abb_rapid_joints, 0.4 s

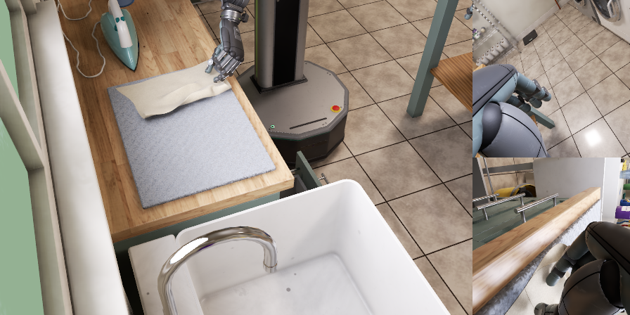R joints -5 21 117 -10 -74 -26, 496 -505 892, 5 -72 -69, 96 23 -18, 13, tips 18 34 148, 18 77 149, 8 52 89, -12 48 78, -26 47 70. L joints 32 13 96 9 -91 10, 729 265 1006, 0 0 -100, -100 0 0, 114, tips 18 13 147, 25 -124 148, 5 -124 149, -15 -125 145, -33 -123 122. Torso joints 869. Camera 1721 -848 1879, -64 21 -73, 34 94 -3
T_ROB_R: MoveAbsJ [-4.6,21.4,117.3,-10.0,-74.5,-25.7], vmax, fine, tool0;
T_ROB_R: g_MoveTo 13.1;
T_ROB_R: Set_thumb [17.6,33.9,148.4];
T_ROB_R: Set_index [17.8,77.4,148.9];
T_ROB_R: Set_middle [7.8,52.2,88.7];
T_ROB_R: Set_ring [-12.0,47.9,78.4];
T_ROB_R: Set_little [-25.8,46.5,70.5];
T_ROB_L: MoveAbsJ [32.4,12.9,96.4,9.3,-90.6,10.2], vmax, fine, tool0;
T_ROB_L: g_MoveTo 114.2;
T_ROB_L: Set_thumb [17.9,12.6,147.0];
T_ROB_L: Set_index [25.1,-124.1,148.4];
T_ROB_L: Set_middle [4.8,-124.5,149.1];
T_ROB_L: Set_ring [-14.9,-125.3,144.6];
T_ROB_L: Set_little [-33.4,-122.9,122.4];
Set_torso [868.6];

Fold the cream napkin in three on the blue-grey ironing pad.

T_ROB_R: MoveAbsJ [-1.7,20.9,114.2,-10.3,-74.1,-26.1], vmax, fine, tool0;
T_ROB_R: g_MoveTo 13.5;
T_ROB_R: Set_thumb [17.7,33.8,148.4];
T_ROB_R: Set_index [17.4,77.4,148.9];
T_ROB_R: Set_middle [7.7,52.1,88.7];
T_ROB_R: Set_ring [-12.1,48.0,78.6];
T_ROB_R: Set_little [-25.1,46.4,69.6];
